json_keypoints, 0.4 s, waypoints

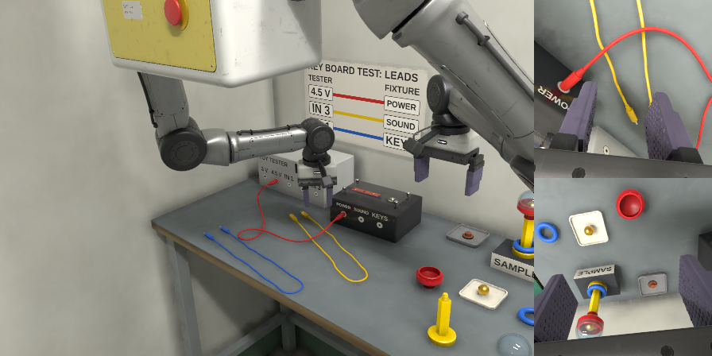R 399 -185 250, 0 0 -100, 0 100 0, 94. L 410 160 101, 2 1 -100, -69 73 -1, 46. Camera -450 -607 655, 62 68 -39, 72 -69 -7
{"right": {"points": [398.9, -184.8, 370.2, 398.9, -241.8, 250.2, 398.9, -127.8, 250.1]}, "left": {"points": [407.5, 158.7, 221.4, 387.4, 184.0, 101.2, 432.6, 136.2, 101.6]}}

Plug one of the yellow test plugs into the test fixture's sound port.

{"right": {"points": [399.0, -184.7, 370.2, 399.1, -241.7, 250.2, 399.1, -127.7, 250.2]}, "left": {"points": [432.1, 215.2, 216.4, 401.2, 226.5, 96.4, 463.5, 205.4, 96.4]}}
